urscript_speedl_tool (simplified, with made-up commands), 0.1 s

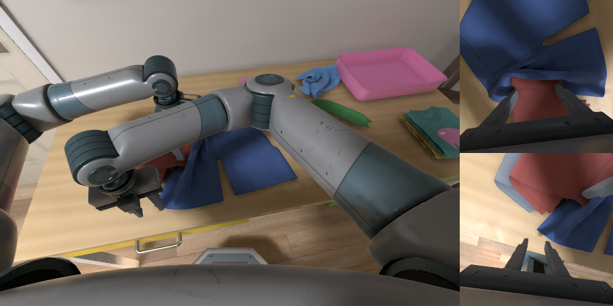R -212 532 167, 0 100 0, 94 0 33, 44. L -156 550 394, 0 100 0, -2 0 -100, 100. Base. Head 0 57. Camera 1358, 0 84 54, 100 0 0

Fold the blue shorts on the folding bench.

right: speedl(in_tool([0.000, 0.000, 0.000, 0.00, 0.00, 0.00]), a=5)
right: rq_move(167)
left: speedl(in_tool([0.086, -0.005, -0.003, -0.04, 0.00, 0.44]), a=5)
left: rq_move(56)
set_base([0.000, 0.000, 0.00])
set_head([0.00, 0.00])
